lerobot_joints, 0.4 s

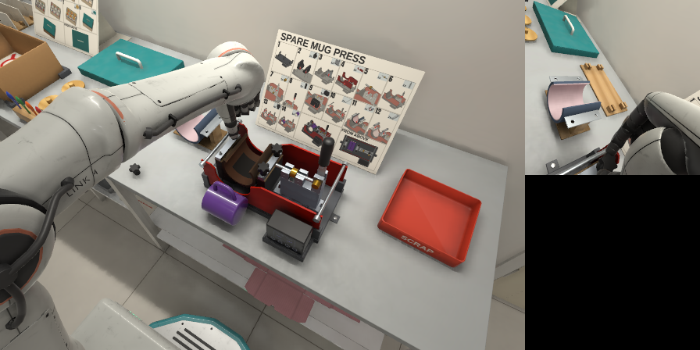R joints -4 14 98 18 47 -64, 672 132 157, 0 0 -100, 80 60 0, 10, tips 22 43 176, 22 87 178, 9 62 97, -14 57 87, -30 56 78. Torso joints 408. Base. Camera 223 -234 730, 50 31 -81, 51 -86 -2
{"j1.pos": -3.9, "j2.pos": 13.6, "j3.pos": 98.1, "j4.pos": 18.2, "j5.pos": 46.5, "j6.pos": -63.5, "grip.pos": 7, "thumb_x.pos": 21.6, "thumb_y.pos": 43.2, "thumb_z.pos": 176.1, "index_x.pos": 22.3, "index_y.pos": 87.2, "index_z.pos": 177.6, "middle_x.pos": 9.4, "middle_y.pos": 61.9, "middle_z.pos": 97.4, "ring_x.pos": -13.8, "ring_y.pos": 56.9, "ring_z.pos": 86.7, "little_x.pos": -29.6, "little_y.pos": 56.5, "little_z.pos": 77.8, "t1.pos": 408.4, "forward.pos": 0.0, "left.pos": 0.0, "turn_left.pos": 0.0}

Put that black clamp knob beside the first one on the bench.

{"j1.pos": -0.1, "j2.pos": 21.9, "j3.pos": 85.2, "j4.pos": 18.5, "j5.pos": 71.8, "j6.pos": -99.8, "grip.pos": 0, "thumb_x.pos": 23.4, "thumb_y.pos": 59.3, "thumb_z.pos": 171.4, "index_x.pos": 24.8, "index_y.pos": 70.2, "index_z.pos": 172.1, "middle_x.pos": 9.5, "middle_y.pos": 62.2, "middle_z.pos": 91.1, "ring_x.pos": -13.7, "ring_y.pos": 58.5, "ring_z.pos": 80.4, "little_x.pos": -30.1, "little_y.pos": 58.3, "little_z.pos": 73.0, "t1.pos": 408.5, "forward.pos": -0.2, "left.pos": -0.1, "turn_left.pos": 0.0}
